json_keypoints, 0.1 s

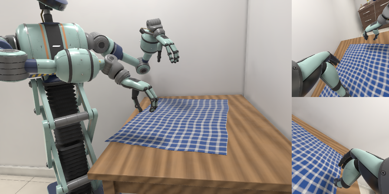R 535 206 879, 15 9 -99, 82 55 17, 40, tips 15 19 124, 21 74 125, 4 75 125, -12 75 122. L 324 484 1030, -1 0 -100, -100 0 1, 96, tips 15 12 123, 21 -106 124, 4 -106 125, -13 -107 122. Camera 1162 -198 1117, -81 53 -25, 56 83 -8
{"right": {"points": [517.7, 194.8, 997.5, 510.5, 189.0, 874.1, 559.8, 222.1, 884.4], "thumb": [15.4, 19.1, 123.9], "index": [20.9, 74.3, 125.3], "middle": [4.1, 74.6, 124.9], "ring": [-12.4, 75.2, 121.7]}, "left": {"points": [324.5, 483.7, 1149.7, 265.9, 484.0, 1030.0, 381.9, 484.4, 1029.4], "thumb": [15.0, 12.0, 123.1], "index": [21.1, -105.7, 124.2], "middle": [4.0, -106.2, 125.3], "ring": [-12.5, -106.9, 121.5]}}

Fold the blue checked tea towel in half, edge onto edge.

{"right": {"points": [520.9, 198.4, 1004.7, 513.6, 192.4, 881.3, 563.2, 225.8, 891.6], "thumb": [15.3, 19.5, 123.8], "index": [20.9, 74.4, 125.2], "middle": [4.1, 74.1, 125.1], "ring": [-12.4, 75.1, 121.7]}, "left": {"points": [325.4, 498.4, 1135.8, 268.7, 496.8, 1016.1, 380.5, 501.1, 1015.4], "thumb": [15.0, 5.0, 124.1], "index": [21.1, -98.7, 125.2], "middle": [4.0, -99.2, 125.3], "ring": [-12.6, -99.9, 121.5]}}
